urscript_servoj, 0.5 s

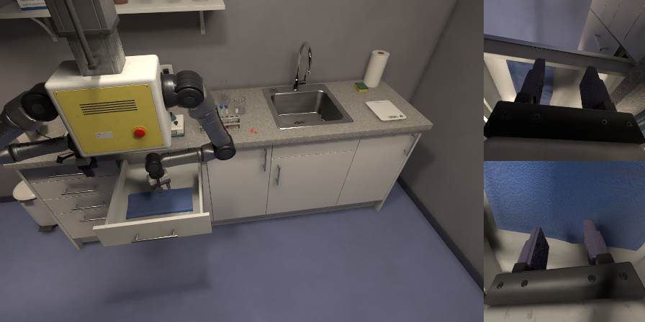R joints 14 23 -96 115 14 -92 76, 94 -37 850, -4 -4 -100, -34 94 -3, 50. L joints -6 64 -52 140 28 -81 -24, 176 273 959, 0 0 -100, 100 -3 0, 50. Torso joints 541. Base. Camera -859 -267 1864, 73 -13 -68, -17 -98 0
servoj([0.2489, 0.4087, -1.6706, 2.0018, 0.2501, -1.6102, 1.3211]) # right
rq_move(119) # right
servoj([-0.1028, 1.1115, -0.9078, 2.4429, 0.4914, -1.4151, -0.4231]) # left
rq_move(120) # left
set_torso([0.541])
set_base([0.000, 0.000, 0.0000])

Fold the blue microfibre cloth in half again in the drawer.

servoj([0.1465, 0.3464, -1.5666, 1.9171, 0.1588, -1.5726, 1.5396]) # right
set_base([0.000, 0.000, -0.0001])
